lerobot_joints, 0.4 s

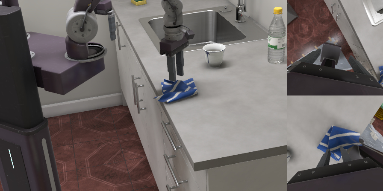R joints 49 28 125 1 26 44, 265 -419 55, 1 0 -100, -100 6 -1, 38. L joints -37 24 109 0 47 37, 343 -24 128, 0 0 -100, 0 -100 0, 110. Torso joints 733. Camera -1067 -1239 787, 72 53 -46, 55 -83 -9
{"right_j1.pos": 48.6, "right_j2.pos": 27.9, "right_j3.pos": 125.3, "right_j4.pos": 0.5, "right_j5.pos": 26.5, "right_j6.pos": 44.4, "right_grip.pos": 35, "left_j1.pos": -36.5, "left_j2.pos": 24.0, "left_j3.pos": 109.4, "left_j4.pos": 0.0, "left_j5.pos": 46.8, "left_j6.pos": 36.5, "left_grip.pos": 100, "t1.pos": 733.1}

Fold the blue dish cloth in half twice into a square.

{"right_j1.pos": 48.9, "right_j2.pos": 28.3, "right_j3.pos": 125.4, "right_j4.pos": 0.5, "right_j5.pos": 26.1, "right_j6.pos": 43.8, "right_grip.pos": 35, "left_j1.pos": -36.5, "left_j2.pos": 24.0, "left_j3.pos": 109.4, "left_j4.pos": 0.0, "left_j5.pos": 46.8, "left_j6.pos": 36.5, "left_grip.pos": 100, "t1.pos": 733.0}
